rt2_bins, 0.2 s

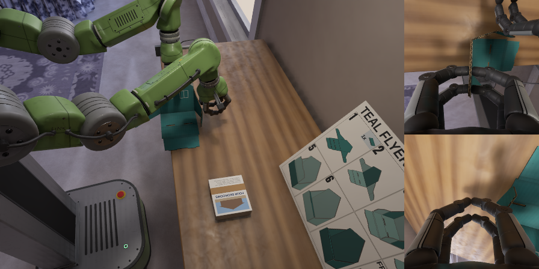R 597 66 806, 25 16 -95, -97 -3 -26, 0, tips 18 -7 145, 18 7 145, -18 7 145, -18 -7 145. L 475 164 863, -1 -16 -99, -13 -98 16, 0, tips 18 5 129, 18 -9 129, -18 -9 129, -18 6 127. Base. Camera 369 -500 1406, 19 60 -78, 96 -28 1

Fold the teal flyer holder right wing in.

0 130 133 117 127 129 135 255 128 127 128 128 130 128 128 130 129 128 126 129 128 128 128 128 128 128 255 128 128 128 128 128 128 128 128 128 128 128 128 128 128 128
